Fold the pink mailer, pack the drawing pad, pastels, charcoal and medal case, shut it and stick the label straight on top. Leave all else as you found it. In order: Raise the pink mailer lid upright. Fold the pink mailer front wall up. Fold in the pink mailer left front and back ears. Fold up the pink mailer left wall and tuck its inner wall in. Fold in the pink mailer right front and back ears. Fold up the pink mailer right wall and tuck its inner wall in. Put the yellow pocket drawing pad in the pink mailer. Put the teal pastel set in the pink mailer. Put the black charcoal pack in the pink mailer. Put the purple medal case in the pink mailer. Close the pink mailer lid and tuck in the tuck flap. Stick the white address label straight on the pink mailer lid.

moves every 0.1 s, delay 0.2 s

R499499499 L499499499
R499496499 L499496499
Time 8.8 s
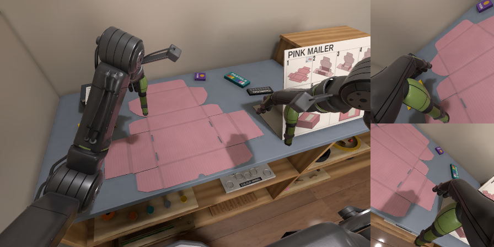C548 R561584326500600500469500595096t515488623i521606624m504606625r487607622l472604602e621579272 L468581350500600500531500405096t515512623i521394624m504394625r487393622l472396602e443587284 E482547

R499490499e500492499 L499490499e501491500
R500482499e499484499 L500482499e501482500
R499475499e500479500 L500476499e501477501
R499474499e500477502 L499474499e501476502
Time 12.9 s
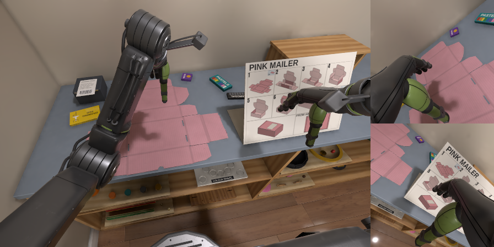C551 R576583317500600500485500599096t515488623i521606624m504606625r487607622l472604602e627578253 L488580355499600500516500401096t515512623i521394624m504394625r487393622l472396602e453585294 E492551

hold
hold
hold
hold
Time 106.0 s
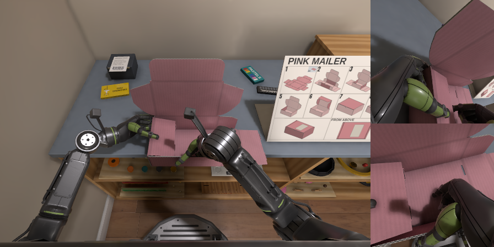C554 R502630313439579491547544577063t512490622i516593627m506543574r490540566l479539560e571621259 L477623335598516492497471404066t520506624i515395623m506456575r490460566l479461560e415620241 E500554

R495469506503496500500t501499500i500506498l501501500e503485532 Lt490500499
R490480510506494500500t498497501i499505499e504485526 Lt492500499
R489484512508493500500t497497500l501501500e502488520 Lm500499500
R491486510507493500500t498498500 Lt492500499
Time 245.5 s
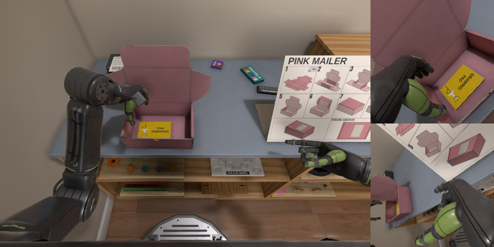C554 R579607303401512511516553583072t515488623i515606623m506544575r490541566l479539559e613592202 L462606339500600501471501404076t515499624i521408625m504408625r488407622l472406607e432614273 E500554

hold
L498500500
L497500499 B500499499
L495500498 B501498498
L494499498500499500500 B501497497
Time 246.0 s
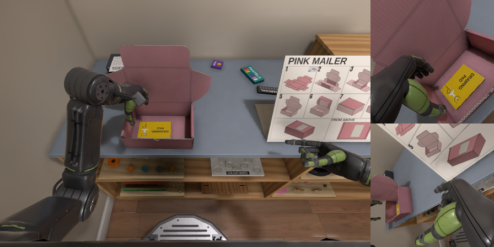C554 R579607303401512511516553583072t515488623i515606623m506544575r490541566l479539559e613592202 L462606339500600501471501404076t515499624i521408625m504408625r488407622l472406607e432614273 E500554

L492499498 B502496496
L489500497500499500500 B502494495
L488500496500499500500 B502493494
L487500495500498500500 B502493493
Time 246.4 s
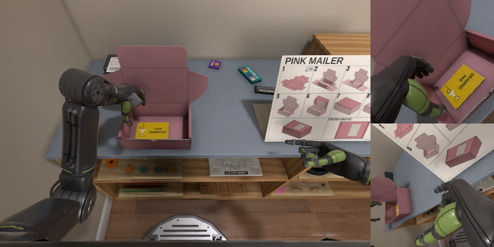C554 R579607303401512511516553583072t515488623i515606623m506544575r490541566l479539559e613592202 L460606338500600501472501404076t515499624i521408625m504408625r488407622l472406607e430614272 E500554

L485499494 B503492492
L483499494500498500500 B503491491
L482500494 B503490490
L481500493499498500500 B504490490
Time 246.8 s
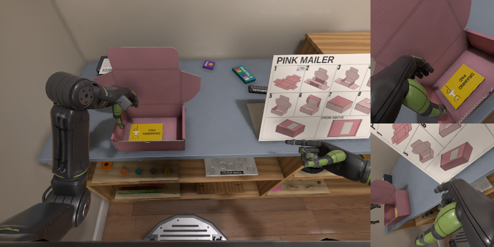C554 R579607303401512511516553583072t515488623i515606623m506544575r490541566l479539559e613592202 L454606336500600501474501403076t515499624i521408625m504408625r488407622l472406607e427615269 E500554

L479499492500498500500 B504489489
L478500491500498500500 B504488488
L477500490500497500500 B505487488
L477500490500497500500 B505486487
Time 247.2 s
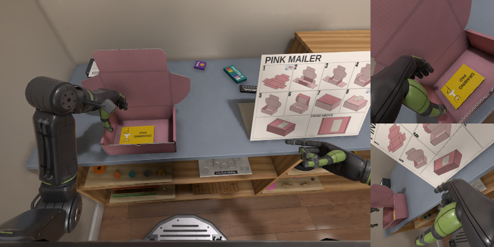C554 R579607303401512511516553583072t515488623i515606623m506544575r490541566l479539559e613592202 L445606332500600501477501403076t515499624i521408625m504408625r488407622l472406607e422616265 E500554

L476500490499497500500e493501489 B505486486
L475500489499497500500 B505486486
L474500488500497500500 B505485486
L474500487500497500500 B505485486
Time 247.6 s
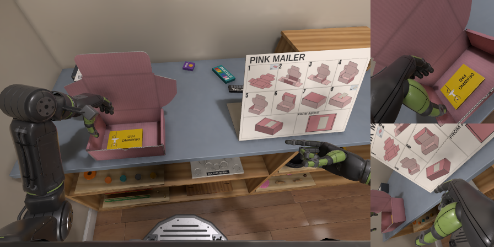C554 R579607303401512511516553583072t515488623i515606623m506544575r490541566l479539559e612592202 L435606328500600501481501402076t515499624i521408625m504408625r488407622l472406607e418616259 E500554

L474499487 B505485485
L473499487500497500500 B505484485
L473500486500497500500 B506484484
L475500486499497500500 B506484485
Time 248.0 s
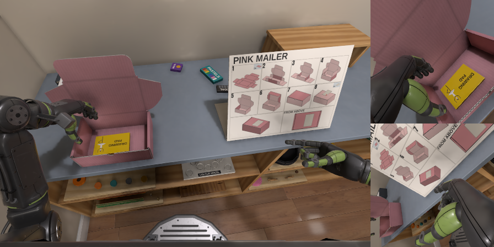C554 R579607303401512511516553583072t515488623i515606623m506544575r490541566l479539559e613592202 L423606322500600501485501401076t515499624i521408625m504408625r488407622l472406607e413617253 E500554

L473500486499497500500 B505484485
L474500486500497501500 B505484485
L475500485500497501500 B506485484
L475500485500497500500 B506485485
